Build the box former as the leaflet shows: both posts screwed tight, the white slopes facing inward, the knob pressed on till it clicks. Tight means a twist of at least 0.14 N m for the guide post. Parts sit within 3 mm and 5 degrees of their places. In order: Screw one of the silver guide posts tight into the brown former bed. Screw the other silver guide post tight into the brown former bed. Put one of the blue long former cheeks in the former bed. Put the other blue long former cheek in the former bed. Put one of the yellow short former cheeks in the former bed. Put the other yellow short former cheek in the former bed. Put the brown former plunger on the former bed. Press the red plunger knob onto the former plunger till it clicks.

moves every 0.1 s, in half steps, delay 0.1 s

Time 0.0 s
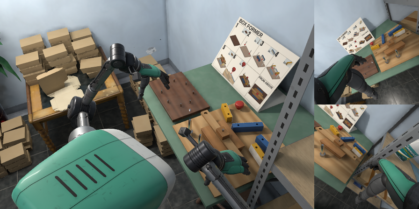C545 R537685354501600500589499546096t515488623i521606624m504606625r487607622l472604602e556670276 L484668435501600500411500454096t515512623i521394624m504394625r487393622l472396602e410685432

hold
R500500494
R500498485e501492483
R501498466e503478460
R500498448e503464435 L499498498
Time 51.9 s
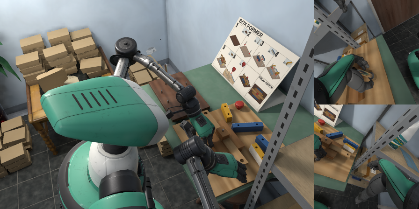C545 R534685352501600500598499520096t515488623i521606624m504606625r487607622l472604602e524659266 L528722411499600499440500580042t515481624i523425625m506424625r490460566l478461560e456657489

L499508502
L499516502
L499524502
L496526501
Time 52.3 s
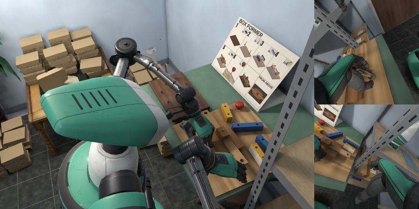C545 R534685352501600500598499520096t515488623i521606624m504606625r487607622l472604602e524659266 L527724411500600499440500580042t515481624i523425625m506424625r490460566l478461560e456658489

L498520501
L498512501
hold
hold
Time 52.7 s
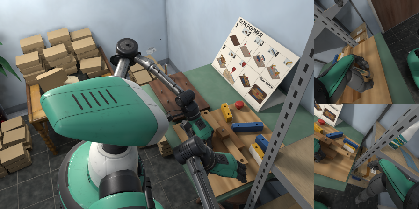C545 R534685352501600500598499520096t515488623i521606624m504606625r487607622l472604602e524659266 L527728411499600499440500580042t515481624i523425625m506424625r490460566l478461560e456658489

hold
Lt500494500i500505500m500505500
Lt500488500i500511500m500511500
L500500500t500488500i500512500m500511500
Lt500496500i500505500m500505500
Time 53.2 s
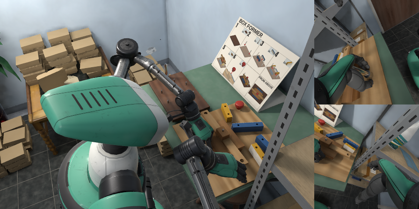C545 R534685352501600500598499520096t515488623i521606624m504606625r487607622l472604602e524659266 L527728411499600499440500580032t515476624i524430625m506429625r490460566l478461560e456658489

Lt501493498i500503499m500503499r500500499l501500499
Lt502483494i499507497m500508497r500500497l501500497
Lt503473489i498513495m499513494
Lt502474489m499513494r500500497
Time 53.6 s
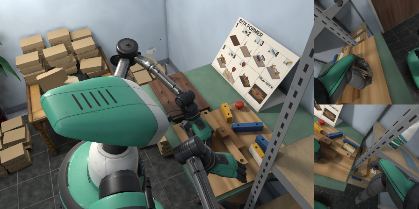C545 R534685352501600500598499520096t515488623i521606624m504606625r487607622l472604602e524659266 L527728411499600499440500580018t516469623i524436625m506435625r490460565l479461559e456658489

Lt502474490i498513496m499514494r500500497l500500497
L500498500
Lr500500497
Lr500499497l501499498
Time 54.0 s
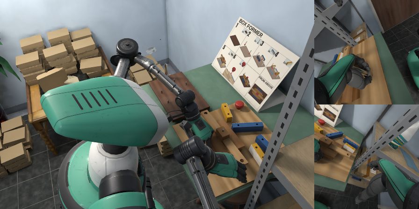C545 R534685352501600500598499520096t515488623i521606624m504606625r487607622l472604602e524659266 L527728411499600499440500580016t516467623i523437625m506435624r490460561l479461555e456659489

L500494500
L500488500t501475489r500499498l500499498
L500472500
L500454500
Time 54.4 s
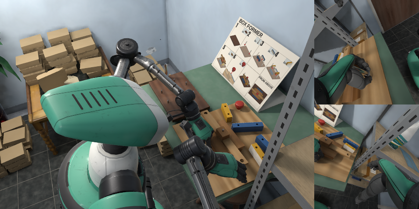C545 R534685352501600500598499520096t515488623i521606624m504606625r487607622l472604602e524659266 L527728411499600499440500580016t516467623i523437625m506435624r490459558l479460553e456658489

L500446500t501475490r500499498l500499499
L500456500
L500472500
L500486500t500475490i499507498m500519492r499499499
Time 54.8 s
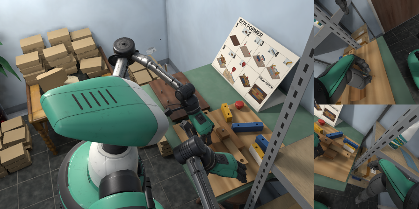C545 R534685352501600500598499520096t515488623i521606624m504606625r487607622l472604602e524659266 L527719411500600499440500580012t516465623i523443623m505434625r490458556l478459551e454657489

L500494500i500503499m500521491
hold
Lt499479491i500502499m500517493
L500498500t498482493i499500500m500515494
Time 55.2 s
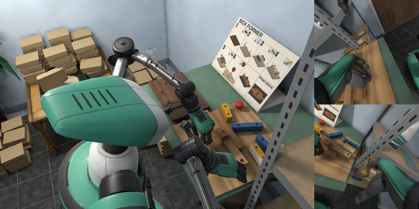C545 R534685352501600500598499520096t515488623i521606624m504606625r487607622l472604602e524659266 L527717411500600499440500580010t516464623i523445623m506433625r490457556l478458551e454657489

L506490507500492500500t498483494i500499501
L515482517500482500500t498484494
L530470533500464500500t498485494m500516494
L543460550500446500500t497486495i500499500m500514495
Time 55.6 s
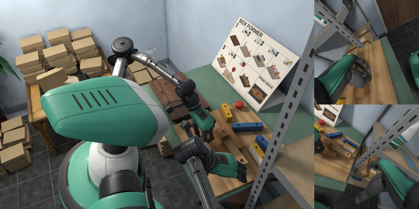C545 R534685352501600500598499520096t515488623i521606624m504606625r487607622l472604602e524659266 L529715414499600499433500575011t516465623i523444623m506433626r489457556l478458551e453657489

L552458566500428500500t497487495
L553466579500414500500i500498500m499516493
L543478586502406499500m499517493e494498502
L528490586502404499500t498485494i500500501e498500501
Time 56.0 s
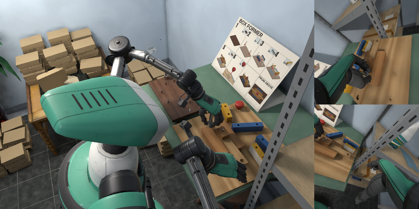C545 R534685352501600500598499520096t515488623i521606624m504606625r487607622l472604602e524659266 L538709425499600498408500539012t515465623i523444623m506433626r489457556l478458551e450655489

L510496587502402499500t499482493i500502500m500518492e496500501
L493502585502402499500i499507498
L476500584502402499500t499481493i499507497m499519492
L458502580502404501500t499482493i499504498m499518492
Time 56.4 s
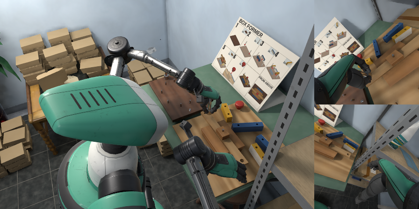C545 R534685352501600500598499520096t515488623i521606624m504606625r487607622l472604602e524658266 L541708445500600498406500465011t515465623i523446623m507433626r489457556l478458551e449656489

L442504576502408501500t499482494i499501500m499518493
L435508570504414501500t499483494i500499500m500517493
L437516557503428503500
L449522541503446503500t499485495i500499500m499515494
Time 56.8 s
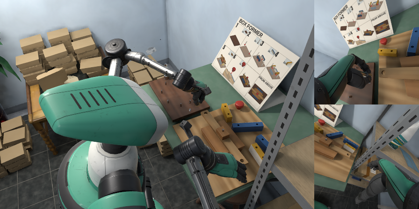C545 R534685352501600500598499520096t515488623i521606624m504606625r487607622l472604602e524658266 L529709460502600499444500417011t515466623i522447623m507433626r489457556l478458551e446659490

L467524524503468503500t499486495i500498501m499514494
L482524511502486501500
L492516502501496502500m499516493
L496510499t499487496
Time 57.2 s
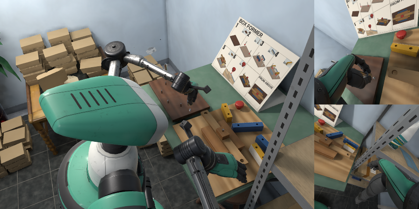C545 R534685352501600500598499520096t515488623i521606624m504606625r487607622l472604602e524658266 L524713465501600500461500408012t514466623i522445623m506433626r489457556l478458551e444662490

hold
hold
L500498500
hold
hold
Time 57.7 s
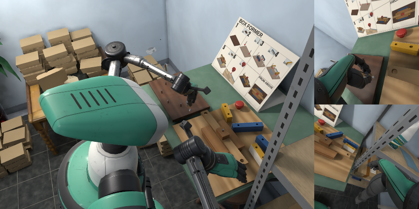C545 R534685352501600500598499520096t515488623i521606624m504606625r487607622l472604602e524658266 L524715465500600500461500408012t514466624i523445623m505434626r489457556l478458551e444662490

L502500499
L504502499
L502506499
L500512500
L499520498
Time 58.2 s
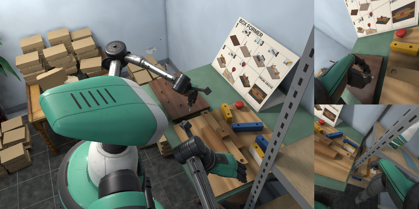C545 R534685352501600500598499520096t515488623i521606624m504606625r487607622l472604602e524658266 L524715465500600500461500408012t514466624i523445623m505434626r489457556l478458551e444661490

L499526498
L498526499
L498522501
L500514500
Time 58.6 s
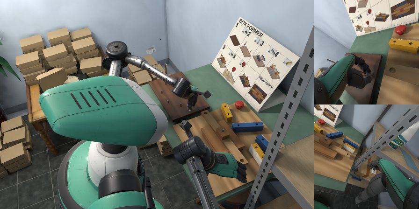C545 R534685352501600500598499520096t515488623i521606624m504606625r487607622l472604602e524658266 L524720464500600500461500408012t514467624i523445623m505434626r489457556l478458551e445662490

L500510500
hold
L498500501
hold
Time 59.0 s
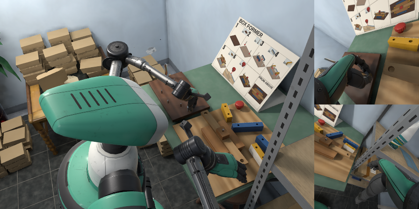C545 R534685352501600500598499520096t515488623i521606624m504606625r487607622l472604602e524658266 L524723464500600500461500408013t515467624i523445623m505435625r489457556l478458551e445662490

hold
L498502501
L498506501500504500500t498487496
L496506499500524500500
L495504497500550500500
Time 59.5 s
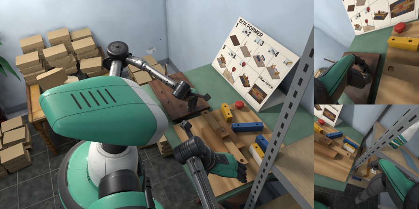C545 R534685352501600500598499520096t515488623i521606624m504606625r487607622l472604602e524658266 L524723464501600500460500408013t515467624i523445623m505435625r489457556l478458551e445662490

L493504496498580501500t497486495e399620487
L491504496498602501500e383630468
L489504499500612500500e390612454
L489504499501614498500t497484495i500501500e415578455
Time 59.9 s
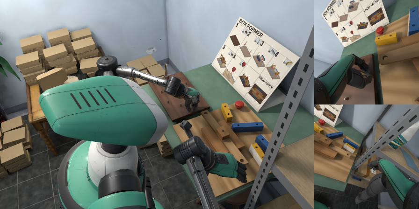C545 R534685352501600500598499520096t515488623i521606624m504606625r487607622l472604602e524658266 L524724464500600499428499430012t515467624i523444623m505435625r489457556l478458551e428681488

L490504501499616498500t497484494i500502499m501516493
L488506503498616499500t497483494
L491504505498618499500t497484494m500515494
L493504506498622499500
